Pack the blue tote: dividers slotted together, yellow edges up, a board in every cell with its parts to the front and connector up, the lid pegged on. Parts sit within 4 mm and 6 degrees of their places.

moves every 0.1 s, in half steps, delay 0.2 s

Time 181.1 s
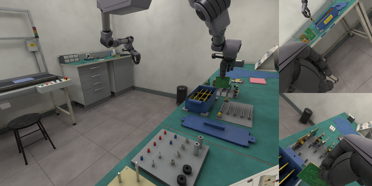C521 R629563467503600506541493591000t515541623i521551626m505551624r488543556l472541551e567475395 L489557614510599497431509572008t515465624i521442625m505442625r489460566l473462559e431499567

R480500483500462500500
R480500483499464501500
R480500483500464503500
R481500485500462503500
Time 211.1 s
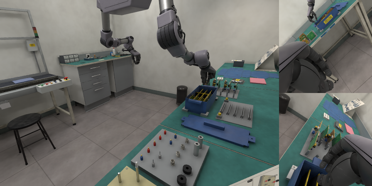C521 R609576482505600505576493564013t515533624i522561625m505561625r489540566l473538559e532499414 L488557614510599498431509572008t515465624i521442625m505442625r489460566l473462559e431499567

R516500532500536500500
R516500532500536500500
R518500531500536500500
R516500529499536499500
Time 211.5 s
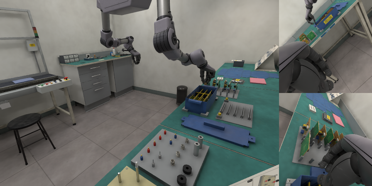C521 R613576488505600503590494543013t515533624i522561625m505561625r489540566l473538559e530505425 L488557614510599498431509572008t515465624i521442625m505442625r489460566l473462559e431499567

R516500532499536499500
R515500531499536501500
R516498532499536501500
R515500531500536500500
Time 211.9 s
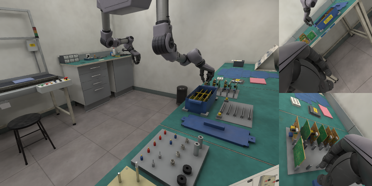C521 R616576494506600502598494519013t515533624i522561625m505561625r489540566l473538559e530508437 L488557614510599498431509572008t515465624i521442625m505442625r489460566l473462559e431499567

R515500531500536500500
R515500531499536501500
R516498532499536501500
R515500531500536500500
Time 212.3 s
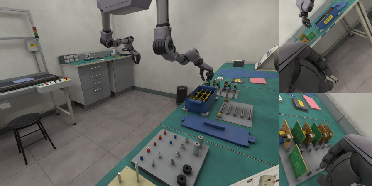C521 R619576500506600500600494493013t515533624i522561625m505561625r489540566l473538559e532510450 L488557614510599498431509572008t515465624i521442625m505442625r489460566l473462559e431499567

R516500529500536500500
R516500532500536500500
R518498534499534501500
R515502531499532501500
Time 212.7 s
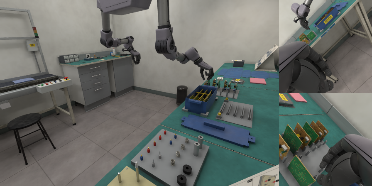C521 R622576506505600499594495467013t515533624i522561625m505561625r489540566l473538559e537510463 L488557614510599498431509572008t515465624i521442625m505442625r489460566l473462559e431499567

R512504525500528500500
R507514515500520500500
R506522508500510500500
R503524503
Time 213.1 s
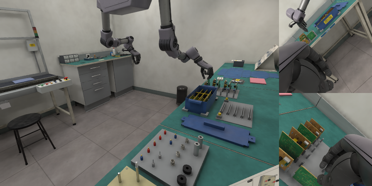C521 R626577513504600498584495447013t515533624i522561625m505561625r489540566l473538559e544508474 L489557614510599498431509572008t515465624i521442625m505442625r489460566l473462559e431499567

R500518500
R500508500500500500500
R500502500
hold
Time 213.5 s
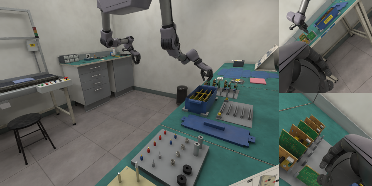C521 R626581514504600497582495443013t515533624i522561625m505561625r489540566l473538559e546506478 L488557614510599498431509572008t515465624i521442625m505442625r489460566l473462559e431499567

hold
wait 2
R500502500
R500506500
R503510500
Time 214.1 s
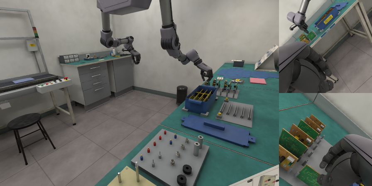C521 R626581514504600497582495443013t515533624i522561625m505561625r489540566l473538559e547506478 L488557614510599498431509572008t515465624i521442625m505442625r489460566l473462559e431499567

R501512499
R500514500
R499514501
R499512501
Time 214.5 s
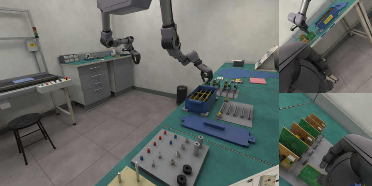C521 R626583514504600497582495443013t515533624i522561625m505561625r489540566l473538559e547506478 L489557614510599498431509572008t515465624i521442625m505442625r489460566l473462559e431499567

R500506500
hold
hold
Rt500502500i500499500m500499500
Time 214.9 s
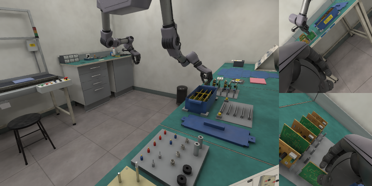C521 R626585514504600497582495443013t515533624i522561625m505561625r489540566l473538559e548506479 L488557614510599498431509572008t515465624i521442625m505442625r489460566l473462559e431499567

Rt500505500i500496500m500495500
Rt500505500
Rt500505500i500495500m500495500
Rt500505500i500495500m500495500
Rt500505500i500495500m500495500
Rt500502500i500497500m500499500
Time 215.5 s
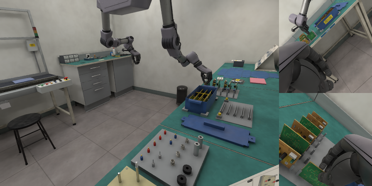C521 R626585514504600497582495443003t515538625i521557625m505556625r489540566l473538559e548506479 L488557614510599498431509572008t515465624i521442625m505442625r489460566l473462559e431499567

Rt502514494i500494497m500495496r500500499l500500499
R500502500t504527487i499488494m500489493r500500497l500500497
Rt506535480i499483491m500485490
Rt505533482r500500497
